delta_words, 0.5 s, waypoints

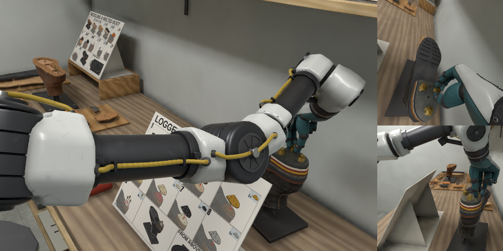R 289 421 763, 0 100 0, -16 0 99, 10, tips 16 34 124, 23 59 125, 7 59 125, -10 41 57, -22 41 51. Base. Camera 658, 2 44 90, 100 -4 0

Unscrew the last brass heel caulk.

R right 0 cw 23 open 4t500497500i500503500m500503500r500500500l501500500 B500500500
